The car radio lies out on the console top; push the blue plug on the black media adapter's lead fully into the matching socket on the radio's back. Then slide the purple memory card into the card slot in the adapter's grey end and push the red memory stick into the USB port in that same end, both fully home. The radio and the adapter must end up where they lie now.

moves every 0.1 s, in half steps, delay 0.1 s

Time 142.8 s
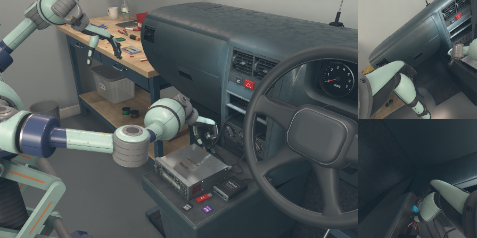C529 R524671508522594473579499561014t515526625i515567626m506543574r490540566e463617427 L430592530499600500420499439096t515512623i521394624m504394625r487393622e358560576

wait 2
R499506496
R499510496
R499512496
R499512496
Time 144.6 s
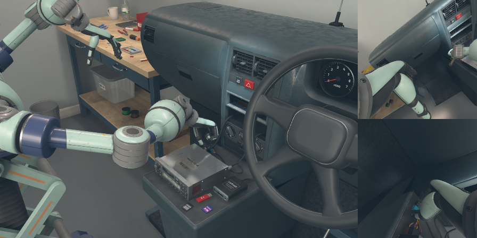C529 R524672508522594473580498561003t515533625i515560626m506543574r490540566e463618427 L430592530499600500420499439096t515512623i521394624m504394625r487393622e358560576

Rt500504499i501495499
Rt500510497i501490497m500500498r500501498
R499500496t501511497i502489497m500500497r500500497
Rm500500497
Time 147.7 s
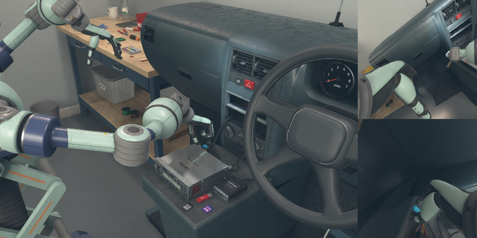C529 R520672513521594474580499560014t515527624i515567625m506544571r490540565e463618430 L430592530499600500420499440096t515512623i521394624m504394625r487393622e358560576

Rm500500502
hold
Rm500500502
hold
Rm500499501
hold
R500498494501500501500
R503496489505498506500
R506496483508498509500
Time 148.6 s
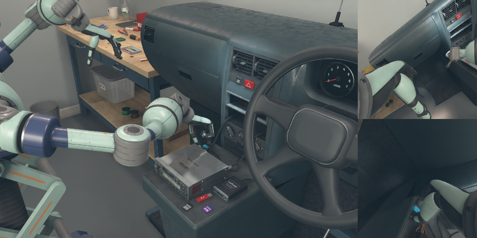C529 R520672512520594474579499561013t515527624i515567625m507543574r490540565e463618429 L430592530499600500420499440096t515512623i521394624m504394625r487393622e358560576

R509496483508498509500
R506496486507498507500
hold
hold
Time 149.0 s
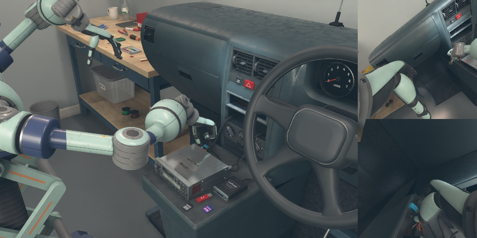C529 R522672510515597480578501562013t515527624i515567625m507543574r490540565e463618426 L430592530499600500420499440096t515512623i521394624m504394625r487393622e358560576

Rr501500501
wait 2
R497502497
R497506497
R497508497
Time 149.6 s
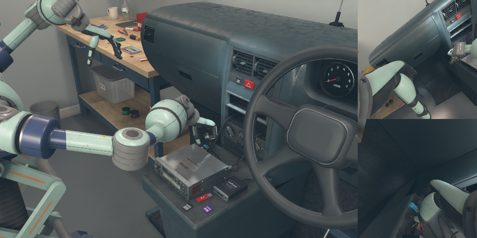C529 R522672510515597480578501562013t515527624i515567625m507543574r491540566e463619426 L430592530499600500420499439096t515512623i521394624m504394625r487393622e358560576

R497510497r499501500
R497498497 L499500499
Rt500505499i500496499m500500499r500500498
Rt500507499i500494499m500500497r500500497
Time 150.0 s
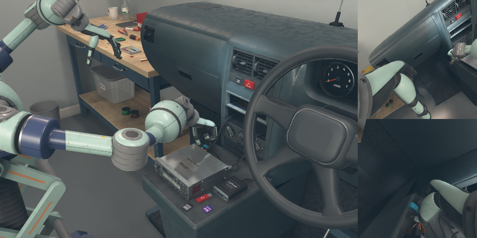C529 R522672510515597480578500562013t515527624i515567625m507543574r490541566e463619426 L430592530499600500420500440096t515512623i521394624m504394625r487393622e358560576

Rr500500497
Rt500504499i500496499m500500497r500500497
Rt500503499m500500497r500500497
Rt500494501i500505501m500500502r500499504
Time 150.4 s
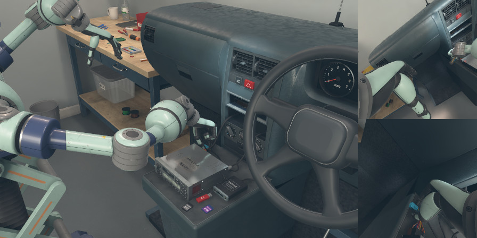C529 R522672510515597480578501562004t515534623i516561624m507543570r490541563e463619426 L430592530499600500420499440096t515512623i521394624m504394625r487393622e358560576

Rt499492502i499506502m500500502
R496500498i499506502r500499505
Rt500498501m499500502r500500503
hold
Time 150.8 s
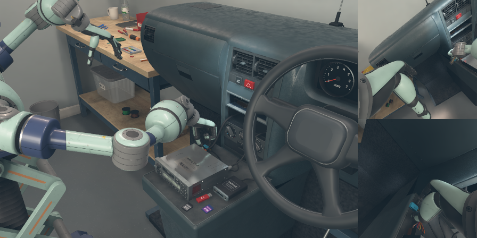C529 R522673510515597480578501562013t515527625i515565625m507543572r490539567e463619426 L430592530499600500420499440096t515512623i521394624m504394625r487393622e358560576

Ri500502500m500500502r500501501
Rr500501500
Rt500506499i500496500r500501498
Rt500507499r500500498
Ri500495500
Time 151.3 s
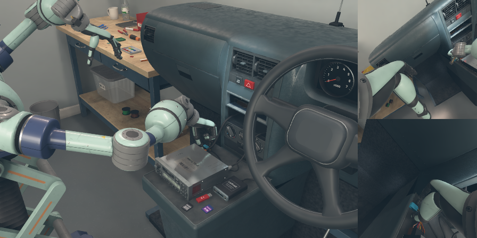C529 R522672510515597480578500562008t515531624i515565626m507543574r490540567e463619426 L430592530499600500420499439096t515512623i521394624m504394625r487393622e358560576

Rt500504500i501493500
Rt500503500i501493499 L497498497
Rt500503500i501492499
Rt500499500i501495499
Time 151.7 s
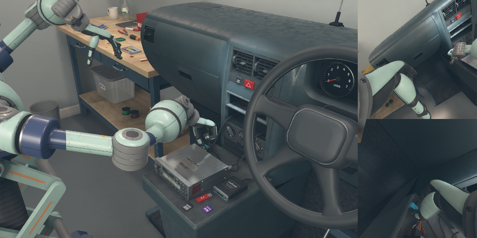C529 R522672510516597480578500562003t515534624i515561626m507543574r490540566e463619426 L430592530499600500420499440096t515512623i521394624m504394625r487393622e358560576

Rt500504499i501492498m500500499r500500499
Rt501507498i502489497m500500497r500500497
Rt501509498i502489497
R497500497m500500497r500500497
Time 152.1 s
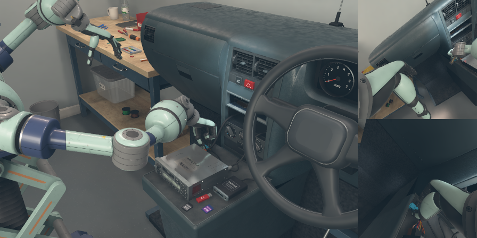C529 R522672510516597480578500562002t515534624i516559626m507543571r490540564e463619426 L430592530499600500420499440096t515512623i521394624m504394625r487393622e358560576

Ri502489496m500500497r500500497
Rt501510497m500500497
Rm500500497r500500497
hold
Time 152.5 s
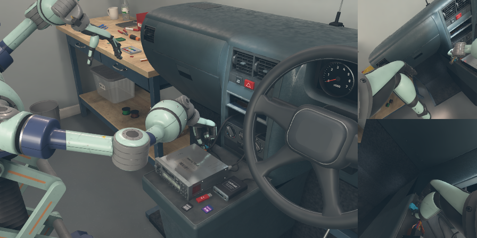C529 R522672510515597480578501562002t515534625i516558626m507543567r490541561e463619426 L430592530499600500420499439096t515512623i521394624m504394625r487393622e357560576

Rm500500497r500501497
hold
Ri501489497m500500497r500501497
R497500497501500499500t501508498i501491498m500501498
R496500496504500496500t501507498i501492498m500501499r500501499
R496500496506500495500t501506499i501493498m500501501r500500501
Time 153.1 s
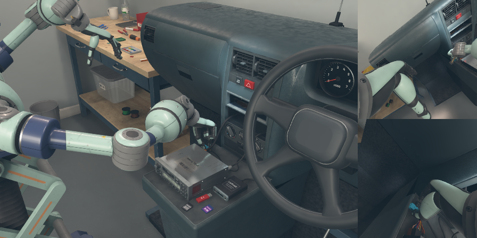C529 R522672510516597480578500562002t515534625i516558626m507544564r490542557e463619426 L430592530499600500420499439096t515512623i521394624m504394625r487393622e357560576

R497502497504500493500m500500503
R497502497503500494500t501505499i501493498r500499502
R497502497503500497500m500499503r500499502
R497502497r500499502
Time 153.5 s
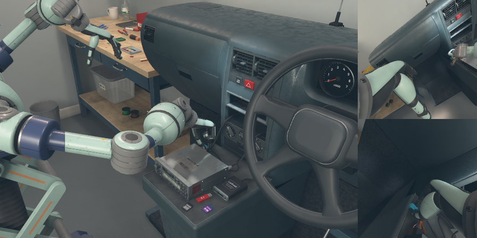C529 R522672510520597484578494562003t515534625i516558626m507544566r490542559e462620423 L430592530499600500420499440096t515512623i521394624m504394625r487393622e358560576

Ri501494498m499500502r500500502
Rt501505499
hold
Rm500500501
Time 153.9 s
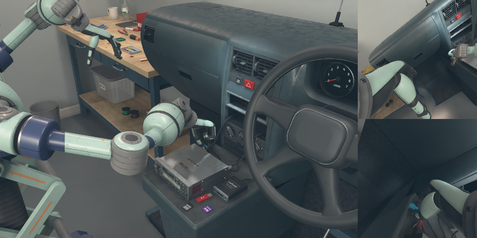C529 R522672510520597484578494562002t514534625i516559626m506544569r490541561e462620423 L430592530499600500420499439096t515512623i521394624m504394625r487393622e358560576

R499502499499500501500r500500501
R500502497496500504500
R500502497496500507500m500500501
R499500499496500507500
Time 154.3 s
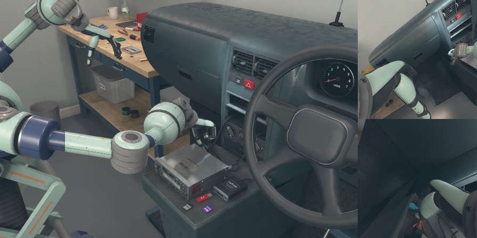C529 R522672510517597482578498562002t515534625i516559626m506544569r490541561e463619424 L430592530499600500420499439096t515512623i521394624m504394625r487393622e358560576

R499500499
R499500499499500501500
hold
hold
Rt501509497i502490497m500500499
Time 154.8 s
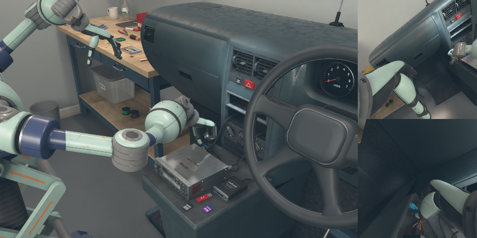C529 R522672510516597480579500562003t515534625i516559626m506544570r490541561e463619426 L430592530499600500420499440096t515512623i521394624m504394625r487393622e358560576

Rt501510497i502489497m500500497r500501498
Rr500501497
Rm500500497
Rm500500497r500501497
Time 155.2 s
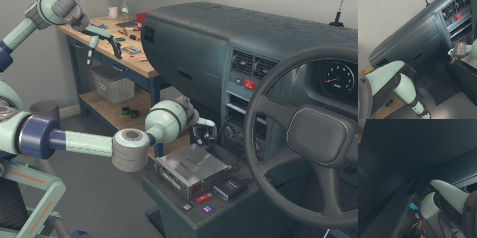C529 R522672510516597480579500562002t515534625i516558626m506544567r490542559e463619426 L430592530499600500420499440096t515512623i521394624m504394625r487393622e358560576

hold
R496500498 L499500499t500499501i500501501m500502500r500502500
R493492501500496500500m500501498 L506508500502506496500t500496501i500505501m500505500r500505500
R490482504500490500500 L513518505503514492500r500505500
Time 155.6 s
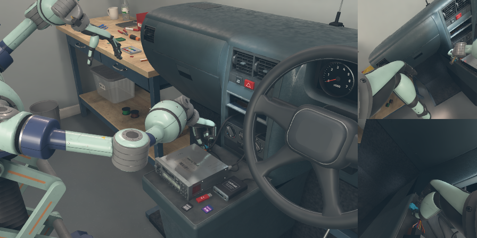C529 R521672510516597480578500563002t515534625i516558626m506544565r490543557e463619425 L431593530501600500419501441096t515510623i521397625m504396625r488396622e357561577

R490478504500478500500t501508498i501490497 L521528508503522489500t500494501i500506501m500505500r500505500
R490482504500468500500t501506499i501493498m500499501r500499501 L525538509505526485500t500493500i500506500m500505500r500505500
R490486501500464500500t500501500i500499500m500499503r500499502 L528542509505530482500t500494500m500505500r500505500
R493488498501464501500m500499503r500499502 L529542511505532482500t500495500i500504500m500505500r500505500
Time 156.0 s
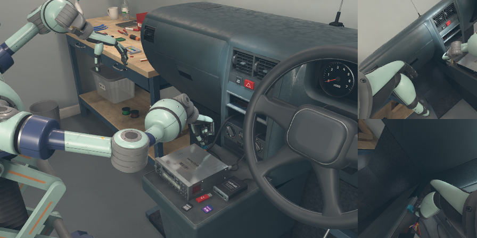C529 R520669511520597484562500578000t515539624i517552625m506544565r490542558e463618422 L438601532512599503410512458084t515502624i521405625m504402625r488402622e356569583

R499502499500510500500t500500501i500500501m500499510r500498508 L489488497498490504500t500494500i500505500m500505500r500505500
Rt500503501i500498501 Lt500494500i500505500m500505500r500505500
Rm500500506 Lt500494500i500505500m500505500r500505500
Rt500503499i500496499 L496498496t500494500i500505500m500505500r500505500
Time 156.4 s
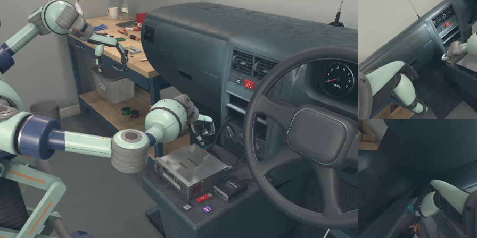C529 R520669511519597483566500575000t515540625i517552626m506543574r490540565e463618423 L436600532510599503412510454071t515496624i521410625m504409625r488408622e356567582

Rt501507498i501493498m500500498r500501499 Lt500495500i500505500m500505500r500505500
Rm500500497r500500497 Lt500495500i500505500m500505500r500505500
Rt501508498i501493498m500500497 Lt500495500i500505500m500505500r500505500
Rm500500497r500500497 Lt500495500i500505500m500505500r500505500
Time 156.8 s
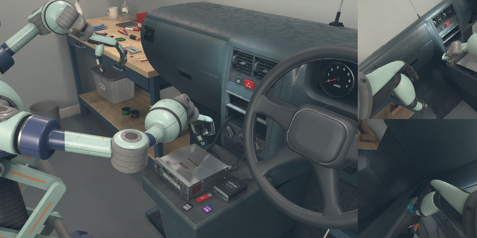C529 R520669511519597483566500575000t515540625i517551625m506543571r490540563e463618423 L436600532510600502412510454059t515490624i521417625m504415625r488415621e356567582

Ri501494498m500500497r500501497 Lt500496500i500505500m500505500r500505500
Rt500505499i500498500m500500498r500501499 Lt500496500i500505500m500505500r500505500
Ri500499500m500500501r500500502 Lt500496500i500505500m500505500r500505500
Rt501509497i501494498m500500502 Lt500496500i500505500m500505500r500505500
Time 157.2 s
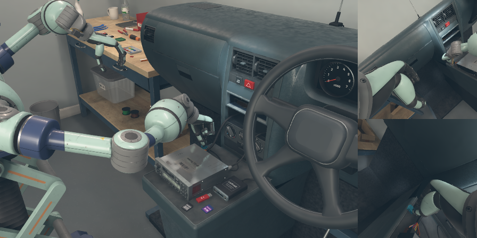C529 R520669511519597483566500575000t514540625i517552626m506543569r490541562e463618423 L436600532510600502412510454048t515485624i521423625m504421625r488421622e356567582

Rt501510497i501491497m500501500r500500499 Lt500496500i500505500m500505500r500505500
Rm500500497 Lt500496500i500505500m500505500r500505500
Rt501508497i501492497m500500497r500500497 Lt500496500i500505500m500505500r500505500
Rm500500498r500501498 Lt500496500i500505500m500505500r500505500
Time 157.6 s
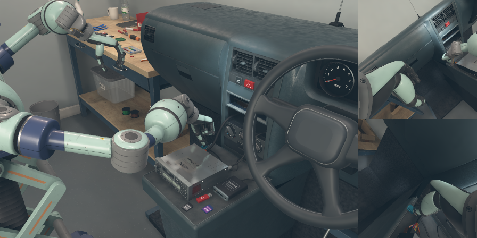C529 R520669511519597483566500575000t514541625i517551626m506544568r490541561e463618423 L436600532510600502412510454038t515481624i521428625m504427625r488426622e356567582

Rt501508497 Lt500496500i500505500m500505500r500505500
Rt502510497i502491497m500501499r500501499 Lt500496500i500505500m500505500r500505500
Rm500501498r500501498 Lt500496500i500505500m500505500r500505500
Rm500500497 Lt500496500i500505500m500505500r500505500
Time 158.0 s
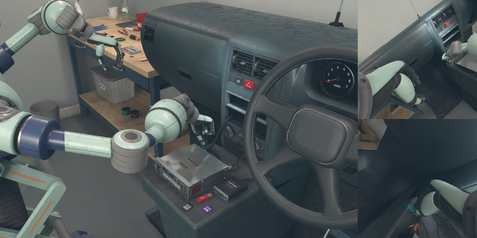C529 R520669511519597483566500575000t515542625i517552626m506544566r490542559e463618423 L436600532510600502412510454026t515475624i521435625m504434625r488434622e356567582

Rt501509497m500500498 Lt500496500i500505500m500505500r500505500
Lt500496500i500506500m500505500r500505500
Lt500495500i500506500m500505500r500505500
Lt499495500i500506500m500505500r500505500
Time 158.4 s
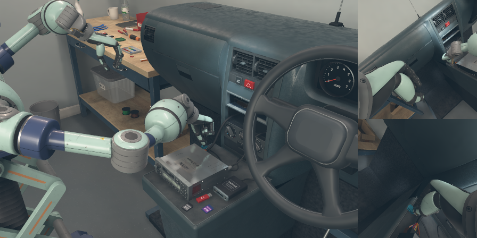C529 R520669511519597483566500575000t515542625i517552626m506544564r490543557e463618423 L436600532510600502412510454014t516471624i521442626m504440625r488440622e356567582

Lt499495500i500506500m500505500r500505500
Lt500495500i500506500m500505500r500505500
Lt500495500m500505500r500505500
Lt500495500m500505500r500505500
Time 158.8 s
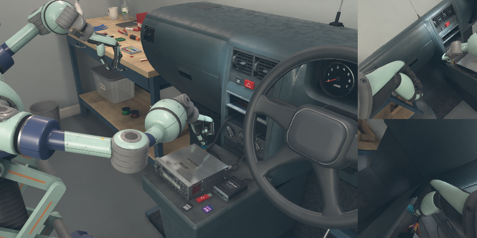C529 R520669511519597483566500575000t515542625i517552626m506544564r490543557e463618423 L436600532510600502412510454002t515464624i521449626m504446626r488446622e356567582

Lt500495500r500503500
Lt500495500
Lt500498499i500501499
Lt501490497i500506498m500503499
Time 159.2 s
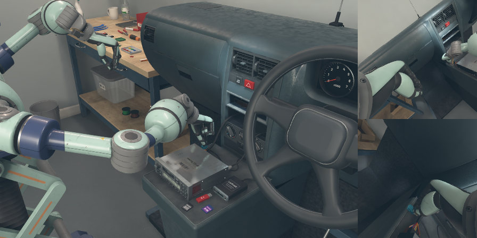C529 R520669511519597483566500575000t515542625i517552626m506544564r490543557e463618423 L436600532510600502412510454000t515460625i521449626m504449626r488449622e356567582

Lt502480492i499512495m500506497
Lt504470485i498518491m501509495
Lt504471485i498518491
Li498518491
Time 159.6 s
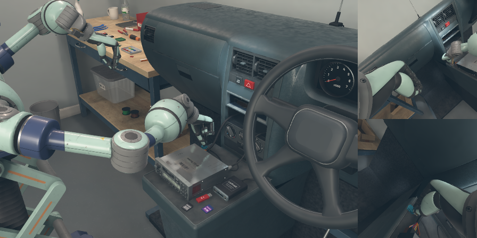C529 R520669511519597483566500575000t515542625i517552626m506544564r490543557e463618423 L436600532510600502412510454000t514455623i521449626m505451625r488449622e356567582

hold
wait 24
R496498498500502500500
Rt501504498i500495498m500500502r500499502
R499498499500504500500t501495500i499505500m500499506r500499505
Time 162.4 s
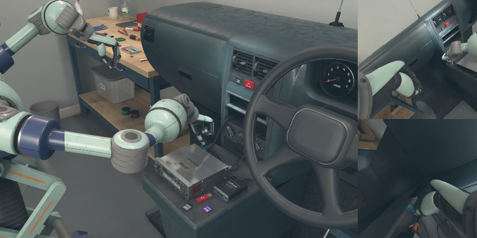C529 R520669511519597483566500575000t514542625i517552626m506544565r490542558e463618423 L436600532510600502412510454000t514455623i520449626m506451625r488449622e356567582

Rt500487500i497515501m500500506r501498507
R497496497501504499500t500486500i498514500m500500506r500498507
R496496498501506499500m500500505r500499504
R497500497500508500500
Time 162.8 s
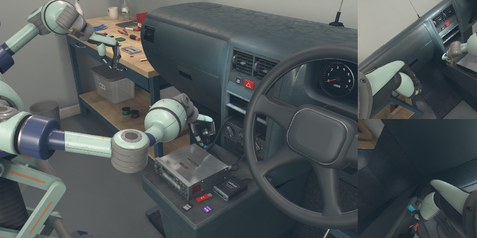C529 R520669511519597483569500573010t515530624i515564626m506544572r490540565e463618423 L436600532510600502412510454000t514455623i520449626m506451625r488449622e356567582

R499500499499508499500
R499502499499510499500
R497504497500512500500
R499508496500510500500
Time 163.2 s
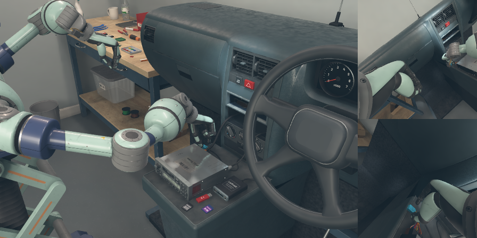C529 R520670511517597481575500567013t515527624i515566626m506544574r490540566e463619425 L436600532510600502412510454000t514455623i520449626m506451625r488449622e356567582

R497510497
R496510498500502500500
R497508497
hold
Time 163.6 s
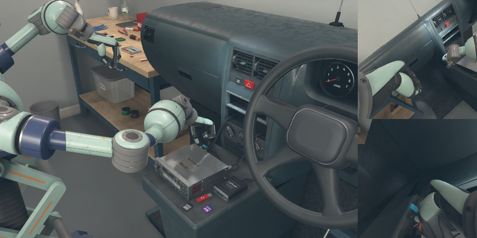C529 R521672511517597480576500565013t515527624i515566626m506544574r490540566e463620425 L436600532510600502412510454000t514455623i520449626m506451625r488449622e356567582

hold
hold
Rt500504500i500496500
Rt500506500i500494500
hold
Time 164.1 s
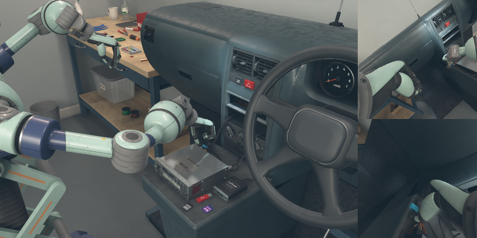C529 R521672511517597480576500565009t515530624i515563626m506544574r490540566e463620425 L436600532510600502412510454000t514455623i520449626m506451625r488449622e356567582

Rt500505500i501494500
Rt500504500i501494500
Rt500504500
Rt501503499i501495498m500500499r500500499
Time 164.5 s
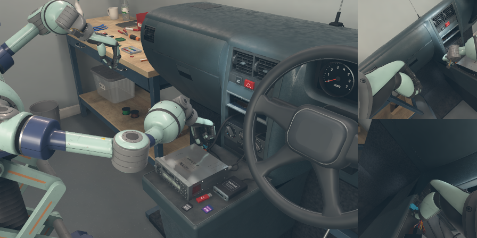C529 R521672511517597480576500565003t515533625i516559627m506544574r490540566e463620425 L436600532510600502412510454000t514455623i520449626m506451625r488449622e356567582

Rt501506498i501493497m500500497r500500497
hold
Rt501509498i501492498m500500497r500500497
Rt501508498m500500497r500500497
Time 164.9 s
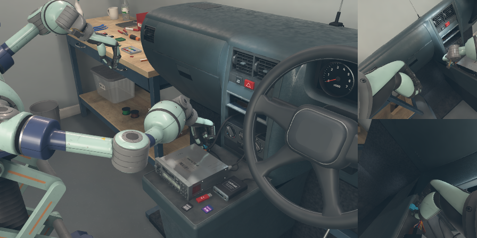C529 R521672511517597480576500565003t515533625i516558626m506544571r490540563e463620425 L436600532510600502412510454000t514455623i520449626m506451625r488449622e356567582

hold
Rm500500497r500501498
R496500501
R493498507500502500500
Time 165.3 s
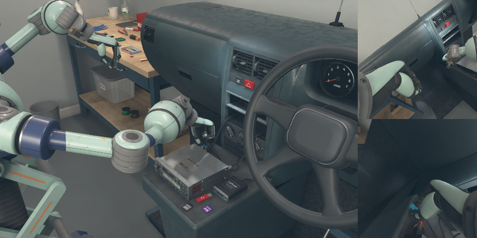C529 R521672511517597480576500565003t515533625i516558626m507544568r490541560e463620425 L436600532510600502412510454000t514455623i520449626m506451625r488449622e356567582

R490498510m500500498r500501499
R488498511500502500500
R488498511500504500500
R488498511
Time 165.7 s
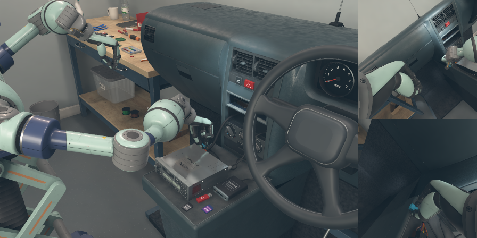C529 R519672513516597480578500563003t515533625i516558626m507544566r490542559e463620428 L436600532510600502412510454000t514455623i520449626m506451625r488449622e356567582

R490498510500502500500
R490498507500504500500
R493498504
hold
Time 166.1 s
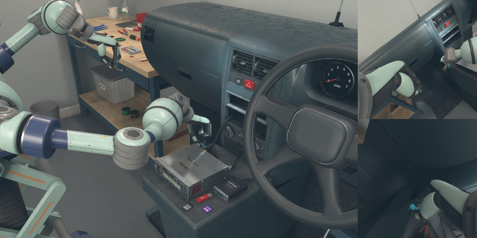C529 R517672515516597479579500561003t515533625i516558626m507544566r490542559e463620430 L436600532510600502412510454000t514455623i520449626m506451625r488449622e356567582

hold
hold
Rt501504499i501496499
Rt499500500i500499500
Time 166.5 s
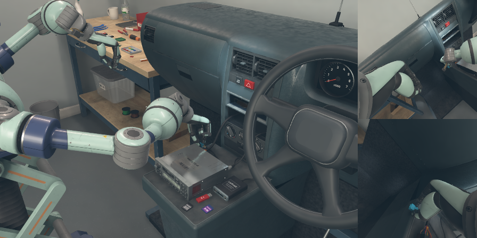C529 R517672515516597479579500561003t515533625i516558626m507544566r490542559e463620430 L436600532510600502412510454000t514455623i520449626m506451625r488449622e356567582

Rt500499500i500501500
hold
Rt501499500i500501500
Ri500501500
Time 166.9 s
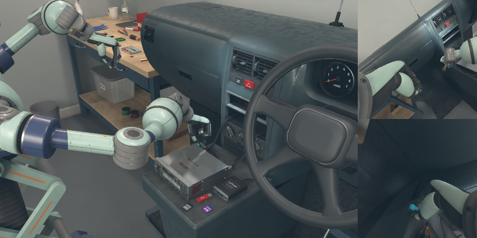C529 R517672515516597479579500561005t515532625i516559626m507544566r490542559e463620430 L436600532510600502412510454000t514455623i520449626m506451625r488449622e356567582

Rt500495500i499505500
Ri499506499m500500502r500499503
Rt500497499r500499505
Rt500500499m500500502r500499505
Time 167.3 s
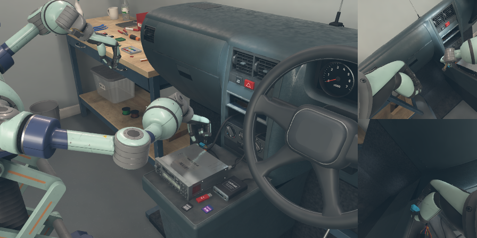C529 R517672515516597479579500561012t515527625i515565625m507544568r490541562e463620430 L436600532510600502412510454000t514455623i520449626m506451625r488449622e356567582

Ri500501500m500500502
Rt500501500m500500502r500499502
Ri500499500m500500502
Rm500500502r500500501
Rm500500502
Rm499500502
Rm499500502
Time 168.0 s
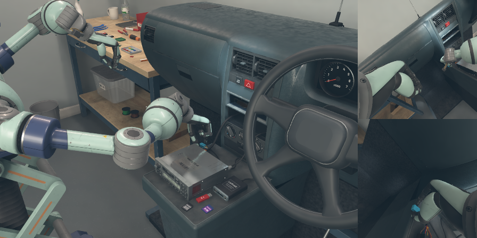C529 R517672515516597479579500561011t515529624i515565625m506544573r490540566e463620430 L436600532510600502412510454000t514455623i520449626m506451625r488449622e356567582

Rm500500502
Rm500500502
R496498498500498500500
R497498500500496500500
R497500500500494500500
R497500500500494500500
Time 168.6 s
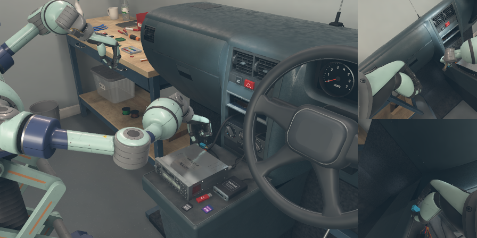C529 R517672516516597480577500563011t515529624i515565625m506544574r490540566e463621430 L436600532510600502412510454000t514455623i520449626m506451625r488449622e356567582

R496500498
hold
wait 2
Rt500503500i500497500
Rt500504500i500495500
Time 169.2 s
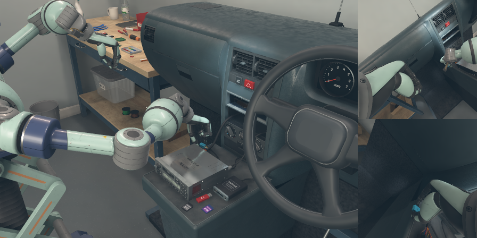C529 R517673516517597480576500564010t515529624i515564625m506544574r490540566e463621429 L436600532510600502412510454000t514455623i520449626m506451625r488449622e356567582

Ri500495500
Rt500504500i500495500
Ri501495500
Rt500499500i500499500
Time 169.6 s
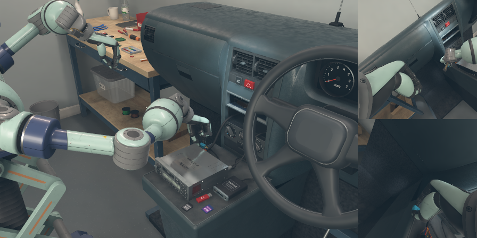C529 R517673516517597480576500564004t515533624i516559626m506544574r490540566e463621429 L436600532510600502412510454000t514455623i520449626m506451625r488449622e356567582

Rt501503499i501495498m500500499r500500499
Rt501506498i501493497m500500497r500500497
Rt501508498
Rm500500497r500500497
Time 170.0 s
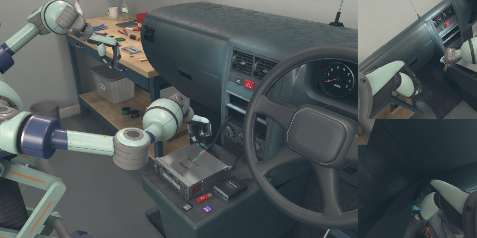C529 R517673516517597480576500564003t515533624i516558625m506544572r490540564e463621429 L436600532510600502412510454000t514455623i520449626m506451625r488449622e356567582

Ri501495499m500500497r500500497
Rm500500497
Rm500500497r500500497
hold
